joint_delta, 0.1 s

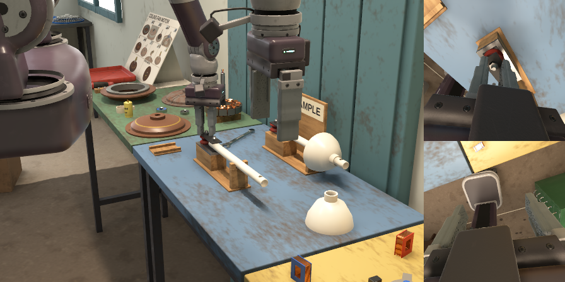R joints 0 19 16 116 0 30 0, 397 -191 1134, 0 0 -100, 0 -100 0, 94. L joints 30 60 28 64 1 28 25, 456 417 912, 0 -1 -100, 83 -56 1, 21. Torso joints 889. Camera 125 -855 1368, 25 90 -35, 96 -27 -2

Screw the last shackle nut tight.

L499502498498500503501497
